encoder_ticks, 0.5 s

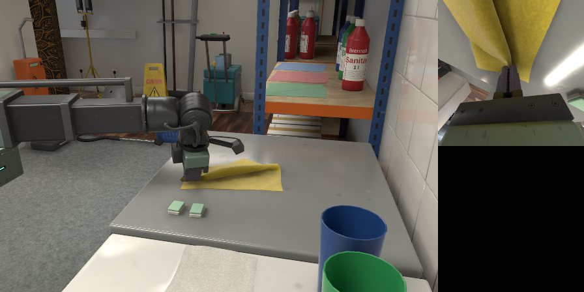R joints -20 92 116 21 -93 -8, 590 267 875, -17 32 -93, 44 -82 -36, 2. Torso joints 576. Camera 850 -484 1259, -23 90 -37, 97 25 0
1819,92,116,2284,991,1960,2,576

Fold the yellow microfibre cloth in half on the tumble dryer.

1816,92,116,2261,991,1955,18,575
